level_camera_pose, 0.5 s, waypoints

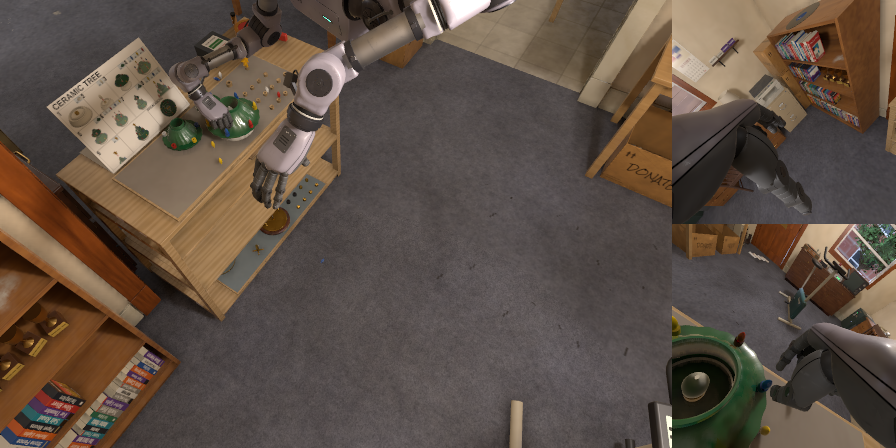R -438 1189 1120, 0 100 0, 83 0 -56, 11, tips 15 28 124, 22 64 125, 5 44 74, -11 40 66, -27 38 59. L -124 706 523, 0 100 0, 75 0 66, 96, tips 15 12 123, 26 -105 124, 5 -106 125, -16 -106 122, -40 -102 103. Base. Camera 2172, -2 86 51, 100 2 0
R391797530500600500583500444011t500500500i500500500m500500500r500500500l500500500 L469676381500600500575500566096t500500500i500500500m500500500r500500500l500500500 B500500500

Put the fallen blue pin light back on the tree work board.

R390793530500600500583500444011
